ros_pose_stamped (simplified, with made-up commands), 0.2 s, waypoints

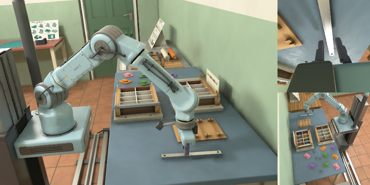R 590 -257 37, 0 0 -100, -3 -100 0, 28. Base. Camera 409 -1046 603, 3 92 -39, 100 -6 -7
pose: {position: {x: 0.5900, y: -0.2568, z: 0.0366}, orientation: {x: -1.000, y: 0.017, z: -0.001, w: 0.001}}
gripper: {position: 0.0282}
base: {forward: 0.0000, left: 0.0000, turn_left: 0.000}

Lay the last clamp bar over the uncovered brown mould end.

pose: {position: {x: 0.5898, y: -0.2578, z: 0.0326}, orientation: {x: -1.000, y: 0.021, z: -0.001, w: 0.001}}
base: {forward: 0.0000, left: 0.0001, turn_left: 0.000}
